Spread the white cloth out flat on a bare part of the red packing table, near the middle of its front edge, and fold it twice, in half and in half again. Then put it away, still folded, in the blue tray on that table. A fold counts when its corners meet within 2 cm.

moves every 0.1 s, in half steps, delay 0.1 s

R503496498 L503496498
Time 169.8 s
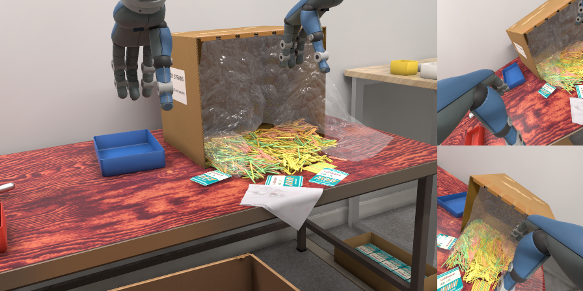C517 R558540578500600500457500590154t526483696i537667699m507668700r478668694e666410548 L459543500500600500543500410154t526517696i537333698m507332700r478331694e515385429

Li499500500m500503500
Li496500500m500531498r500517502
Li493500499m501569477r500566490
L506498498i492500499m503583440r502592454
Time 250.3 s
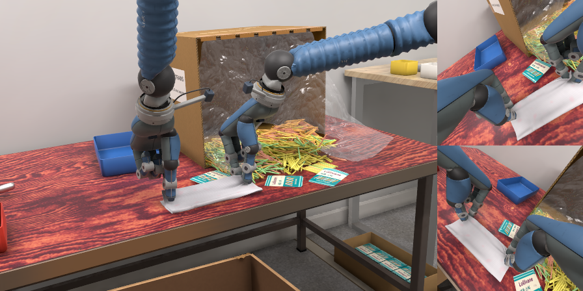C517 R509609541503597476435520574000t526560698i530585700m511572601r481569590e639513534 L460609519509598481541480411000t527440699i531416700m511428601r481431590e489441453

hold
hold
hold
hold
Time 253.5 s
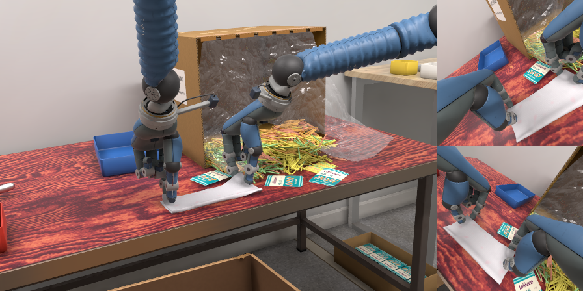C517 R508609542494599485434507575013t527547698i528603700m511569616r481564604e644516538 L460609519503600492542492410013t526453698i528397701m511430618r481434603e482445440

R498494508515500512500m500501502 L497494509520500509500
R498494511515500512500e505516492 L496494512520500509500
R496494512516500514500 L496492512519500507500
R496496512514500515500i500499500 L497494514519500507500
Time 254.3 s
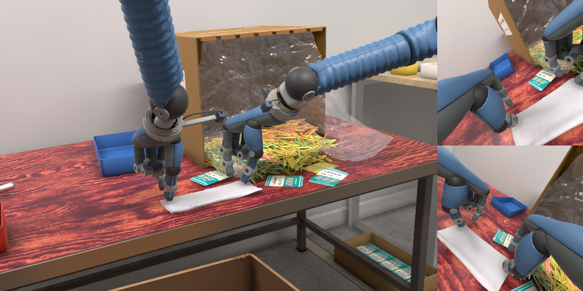C517 R506606546480598503433484573015t527546698i528604700m511570619r481564606e649518541 L457607524492599514543516411015t526454698i529397700m510430620r481435606e476457420

R505444482514472503500 L512448485518486510500e494514447
R505454471513464501500 L517452475518480510500e495516448
R505464463512458500500 L519460466518476510500
R504474455509456499500 L520466461516472511500i500499500
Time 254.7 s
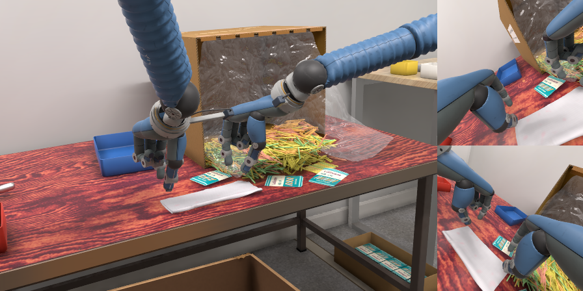C517 R506599544477597507423478560015t527546698i528604700m511570619r481564606e653514547 L458599522486597522549526417015t526454698i529397700m510430620r481435606e475458409

R505478452509456499500 L522474457514472510500
R506480453509458499500 L523478459513474509500
R506480458506462498500e496470512 L523482462510476508500
R506484465506468498500 L518484469509480506500
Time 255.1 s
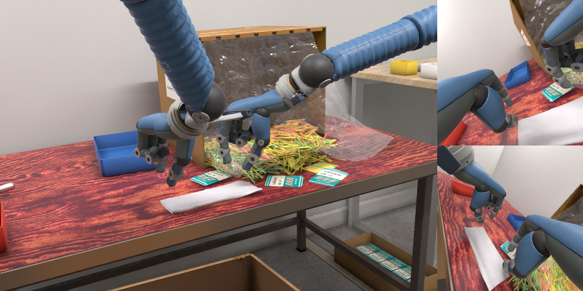C517 R506596535476597507410475536015t527546698i528604700m511570619r481564606e654508551 L461595515475593528561537430015t526454698i529397700m510430620r481435606e474462404

R505486475503476498500 L515486476506484506500
R504492483 L511492484
R503494491500492500500
hold
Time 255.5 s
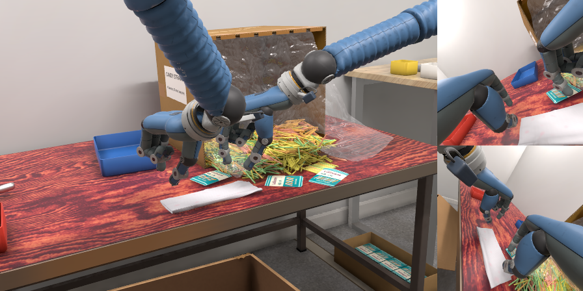C517 R506595532476597507406476525015t527546698i528604700m511570619r481564606e654505553 L462593512471591529564541435015t526454698i529397700m510430620r481435606e474463404

R503496498 Lm499500500
L503496498500500500500
hold
Li501500500
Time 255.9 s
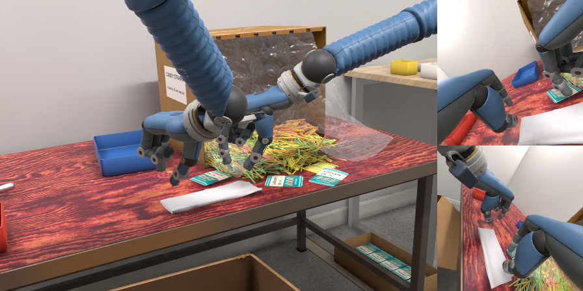C517 R506595532476597506406475524015t527546698i528604700m511570619r481564606e654505553 L462593512471591529564541435015t526454698i529397700m510429620r481435606e474463404

hold
hold
Lm499501500
hold
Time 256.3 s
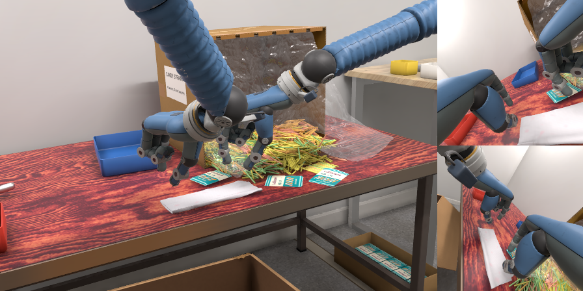C517 R506595532476597506406475525015t527546698i528604700m511570619r481564606e654505553 L462593512471591529565541435015t526454698i530397700m509429620r481435606e474463404

L503498501
hold
Li500499500
Li501499500
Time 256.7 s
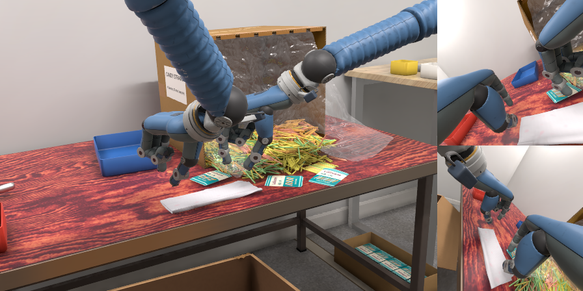C517 R506595532476597506406475525015t527546698i528604700m511570619r481564606e655505553 L462594512471591529565541435015t526454698i530397700m509430620r481435606e474463405

Lm499500500
Li501499500
Li501499500
Li500499500
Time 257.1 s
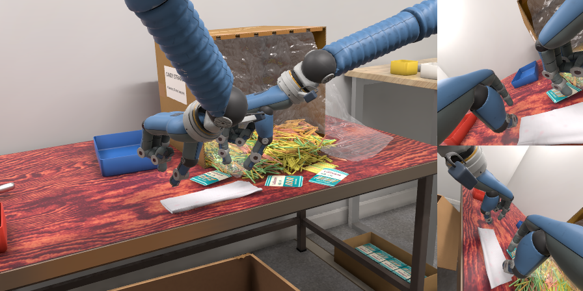C517 R506595532476597506406475525015t527546698i528604700m511570619r481564606e655505553 L462594512471591529565541435015t526454698i532397700m508430620r481435606e474463405

Li499500500
hold
Lm499500499
Li501500500
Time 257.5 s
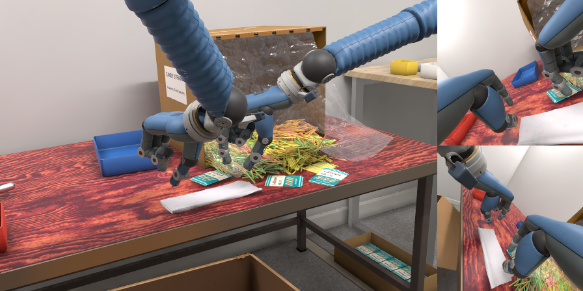C517 R506595532476597506406475525015t527546698i528604700m511570619r481564606e655505553 L462594512471591529565541435015t526454698i532397700m508430620r481435606e474463405

Lm499500500
Lm499500500
hold
Lm499500500
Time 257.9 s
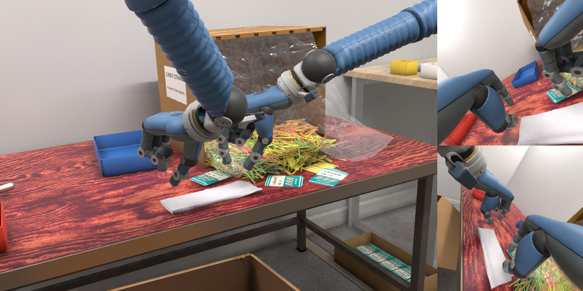C517 R506595532476597506406475525015t527546698i528604700m511570619r481564606e654505553 L462594512471591529565541435015t526454698i533397700m507430620r481435606e474463405

R504498500 Lt500504500i500495500m499500500
R504514502 L502494499498496497500t500512500i499487500m499500500
R503534505 L501492497493494493500t500520500i502480500m499500500
R503550508e489534476 L501490497489490486500t500524500i501476500m499500500
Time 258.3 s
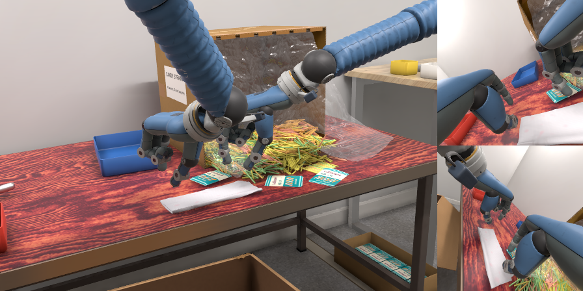C517 R506597532477597506406476525015t527546698i528604700m511570619r481564606e654506552 L462593512472592527566539436033t526466698i534384700m506430620r481435606e474462405

R501556509e490540473 L498490497484488482500t500526500i500475500m499500500
R503548508 L498488497483486480500t500525500i497475500m501500500
R503540505 L500488496483486480500t500518500i496483500
R504528502 L501488497485486484500i496491500m502500500
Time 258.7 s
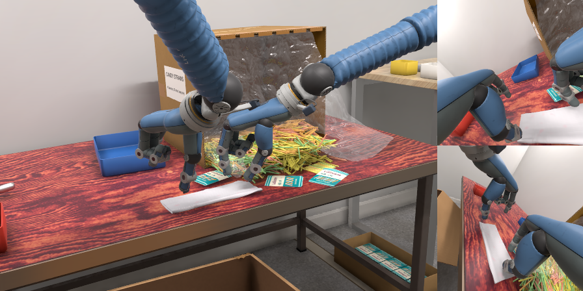C517 R506606534477597506406476524015t527546698i528604700m511570619r481564606e654511550 L462593511481597517574525438081t526497698i532352700m506430620r481435606e475456407

R504524500 L501490497487488487500m502500500e503476527
R503516498 Li498500500m502500500e501488521
L501494497
Lm501500500
